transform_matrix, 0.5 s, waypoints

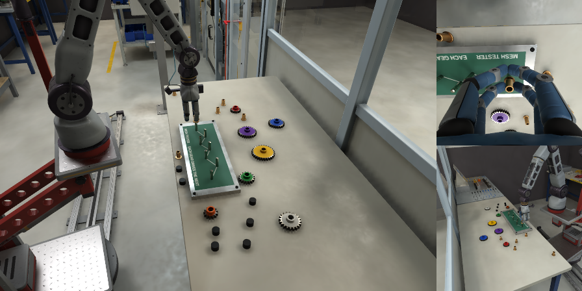R 669 -10 933, 0 0 -100, 22 98 0, 0, tips 18 -8 144, 18 4 143, -18 13 146, -18 -13 146. Base. Camera 358 -970 1548, 33 73 -60, 91 -41 0
matrix: -0.976 0.217 0.000 0.669 0.217 0.976 0.000 -0.010 0.000 0.000 -1.000 0.933; gripper: 0.000; thumb: 0.018 -0.008 0.144; index: 0.018 0.004 0.143; middle: -0.018 0.013 0.146; ring: -0.018 -0.013 0.146
base: 0.000 0.000 0.000

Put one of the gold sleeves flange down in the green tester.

matrix: -0.976 0.218 0.000 0.669 0.218 0.976 0.000 -0.012 0.000 0.000 -1.000 0.915; thumb: 0.018 -0.004 0.142; index: 0.018 -0.003 0.139; middle: -0.018 -0.002 0.139; ring: -0.018 0.002 0.139
